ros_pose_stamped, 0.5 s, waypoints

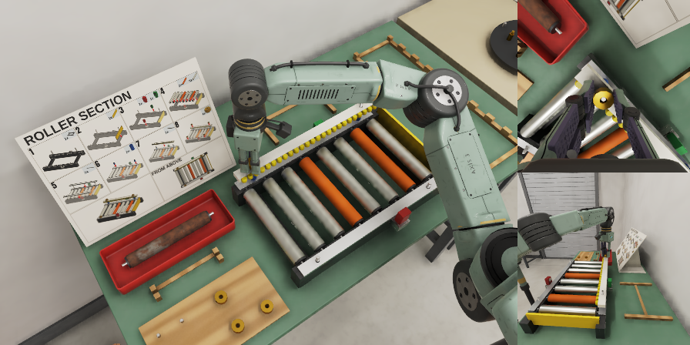R 731 199 989, 0 0 -100, 74 -67 0, 26. Base. Camera 236 486 1815, 46 -29 -84, -55 -84 -2
pose: {position: {x: 0.7305, y: 0.1986, z: 0.9890}, orientation: {x: -0.915, y: -0.404, z: -0.002, w: 0.000}}
gripper: {position: 0.0257}
base: {forward: 0.0000, left: 0.0000, turn_left: 0.000}

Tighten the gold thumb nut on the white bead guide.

pose: {position: {x: 0.7277, y: 0.1980, z: 0.9890}, orientation: {x: -0.996, y: 0.087, z: -0.002, w: -0.001}}
gripper: {position: 0.0158}
base: {forward: -0.0001, left: -0.0001, turn_left: 0.000}
